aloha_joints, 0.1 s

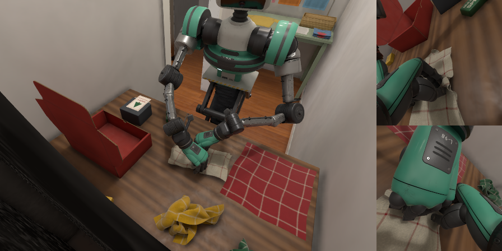R joints 59 3 -50 55 70 -71 -58, 544 70 16, 0 1 -100, -1 100 1, 3, tips 17 32 125, 21 50 126, 4 49 125, -12 48 122, -28 50 110. L joints 31 29 -37 103 57 -72 -30, 460 50 17, 1 -1 -100, -36 93 -1, 4, tips 14 -34 126, 21 -55 127, 3 -52 126, -13 -48 122, -27 -49 109. Torso joints 259. Base. Camera 973 216 694, -64 -30 -70, -46 89 4
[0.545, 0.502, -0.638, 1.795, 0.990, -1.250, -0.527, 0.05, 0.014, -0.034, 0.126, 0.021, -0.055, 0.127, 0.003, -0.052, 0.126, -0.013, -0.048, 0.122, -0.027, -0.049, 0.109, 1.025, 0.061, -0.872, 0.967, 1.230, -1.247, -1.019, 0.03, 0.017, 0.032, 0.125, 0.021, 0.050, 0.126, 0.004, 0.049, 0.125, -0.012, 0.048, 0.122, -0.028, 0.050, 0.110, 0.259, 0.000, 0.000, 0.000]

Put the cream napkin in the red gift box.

[0.546, 0.503, -0.638, 1.798, 0.992, -1.256, -0.523, 0.00, 0.016, -0.046, 0.123, 0.021, -0.047, 0.125, 0.004, -0.049, 0.125, -0.013, -0.047, 0.122, -0.027, -0.049, 0.109, 1.028, 0.061, -0.870, 0.964, 1.231, -1.251, -1.021, 0.00, 0.016, 0.047, 0.121, 0.020, 0.043, 0.124, 0.004, 0.047, 0.124, -0.012, 0.047, 0.122, -0.028, 0.049, 0.110, 0.259, 0.000, 0.000, 0.000]
